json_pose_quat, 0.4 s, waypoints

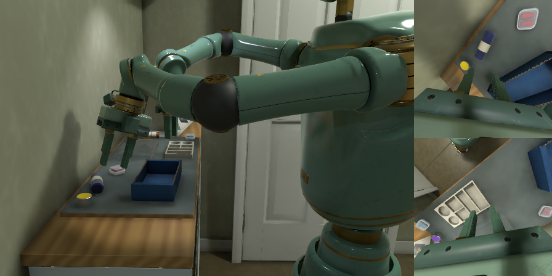R 524 -191 86, 1 -1 -100, 37 93 -1, 29. L 629 82 89, 26 18 -95, -80 -51 -32, 39. Base. Camera 424 818 349, -1 -96 -26, -100 1 1
{"right": {"position": [0.524, -0.191, 0.086], "rotation": [0.007, 0.187, 0.982, -0.005], "gripper": 0.029}, "left": {"position": [0.629, 0.082, 0.089], "rotation": [0.144, -0.866, 0.474, -0.072], "gripper": 0.039}, "base": [0.000, 0.000, 0.000]}

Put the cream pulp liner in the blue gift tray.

{"right": {"position": [0.524, -0.218, 0.077], "rotation": [0.006, 0.089, 0.996, -0.004], "gripper": 0.026}, "left": {"position": [0.646, 0.064, 0.083], "rotation": [0.159, -0.832, 0.522, -0.100]}, "base": [0.000, 0.000, -0.001]}
